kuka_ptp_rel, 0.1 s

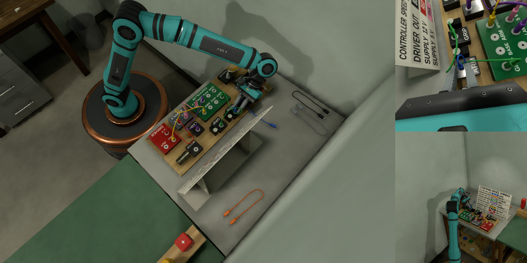R joints -46 22 89 -32 94 -48, 639 430 44, 11 -65 -76, -99 -17 0, 20. Camera 1059 23 1019, -39 18 -90, 55 84 -7

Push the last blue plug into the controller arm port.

PTP_REL {A1 -0.05, A2 0.04, A3 -0.18, A4 0.01, A5 0.15, A6 -0.04}
